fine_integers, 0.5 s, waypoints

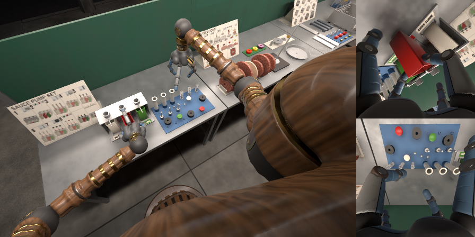R 737 -410 1086, 0 0 -100, 68 73 0, 70, tips 0 -45 179, 145 0 159, 0 44 178, -146 0 157. L 617 7 931, 76 3 -65, -3 100 1, 51, tips 0 35 177, 115 0 177, -1 -36 177, -116 0 177. Base. Camera 97 -35 1771, 45 -25 -86, -48 -88 0
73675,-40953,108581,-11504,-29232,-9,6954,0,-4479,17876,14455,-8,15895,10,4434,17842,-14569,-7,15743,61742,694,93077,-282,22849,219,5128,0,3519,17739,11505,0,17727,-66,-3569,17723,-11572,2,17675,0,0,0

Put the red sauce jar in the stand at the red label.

73624,-40958,108624,-11505,-29232,-16,6978,0,-4446,17835,14633,-8,15775,15,4444,17837,-14531,-8,15777,69183,1030,93246,-298,22424,282,3674,0,1226,16633,11602,0,17729,-130,-269,15924,-11566,2,17681,-8,-29,-5
